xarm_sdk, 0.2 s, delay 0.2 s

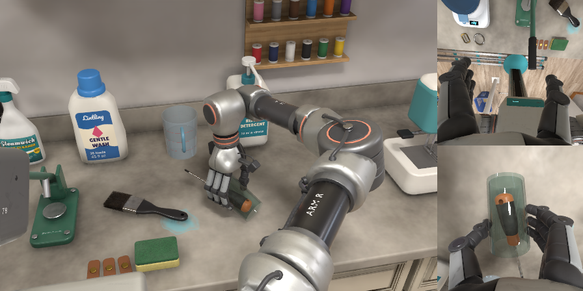R 606 -373 962, -10 -8 -99, -61 79 0, 60, tips 0 -42 145, 23 34 147, 0 36 146, -23 34 147. L 466 134 1318, 0 0 -100, 0 -100 0, 126, tips 0 76 145, 23 -74 147, 0 -74 147, -23 -74 147. Base. Camera -161 -207 1670, 80 -14 -58, -18 -98 -1
right.set_servo_cartesian([605.5, -373.0, 962.1, 179.9, -7.3, -142.6])
right.set_gripper_position(402)
right.move_thumb(0.0, -41.8, 144.7)
right.move_index(23.0, 34.5, 146.6)
right.move_middle(0.0, 35.5, 146.5)
right.move_ring(-23.0, 34.1, 146.5)
left.set_servo_cartesian([465.7, 134.3, 1318.5, 179.9, 0.0, 0.0])
left.set_gripper_position(850)
left.move_thumb(0.0, 75.7, 144.9)
left.move_index(23.0, -74.0, 146.5)
left.move_middle(0.0, -74.0, 146.5)
left.move_ring(-23.0, -74.0, 146.5)
base.move(0.0, 0.0, 0.0)

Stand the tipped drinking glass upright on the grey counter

right.set_servo_cartesian([585.1, -378.0, 982.9, 179.7, 10.2, -138.9])
right.set_gripper_position(301)
right.move_thumb(0.0, -23.8, 141.7)
right.move_index(23.0, 23.5, 144.6)
right.move_middle(0.0, 24.5, 144.5)
right.move_ring(-23.0, 25.1, 144.6)
left.set_servo_cartesian([465.2, 134.4, 1318.7, 180.0, 0.0, 0.0])
base.move(0.0, 0.1, 0.0)
